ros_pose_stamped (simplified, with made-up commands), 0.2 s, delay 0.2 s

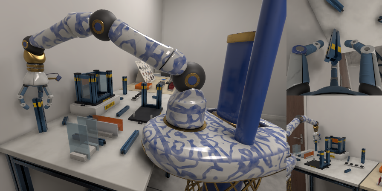R 651 -226 132, 10 2 -99, -18 98 0, 63, tips 0 -39 147, 34 19 146, -34 19 147. Base. Camera 324 466 355, -20 -94 -28, -98 21 1
pose: {position: {x: 0.6511, y: -0.2265, z: 0.1319}, orientation: {x: -0.091, y: 0.994, z: 0.005, w: 0.052}}
gripper: {position: 0.0625}
thumb: {thumb_x: 0.0000, thumb_y: -0.0393, thumb_z: 0.1467}
index: {index_x: 0.0341, index_y: 0.0194, index_z: 0.1463}
middle: {middle_x: -0.0343, middle_y: 0.0192, middle_z: 0.1465}
base: {forward: 0.0000, left: 0.0000, turn_left: 0.000}

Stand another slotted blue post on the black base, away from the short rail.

pose: {position: {x: 0.6514, y: -0.2253, z: 0.1325}, orientation: {x: -0.091, y: 0.994, z: 0.005, w: 0.052}}
gripper: {position: 0.0407}
thumb: {thumb_x: 0.0000, thumb_y: -0.0243, thumb_z: 0.1467}
index: {index_x: 0.0261, index_y: 0.0154, index_z: 0.1473}
middle: {middle_x: -0.0253, middle_y: 0.0152, middle_z: 0.1475}
base: {forward: 0.0002, left: 0.0001, turn_left: 0.000}
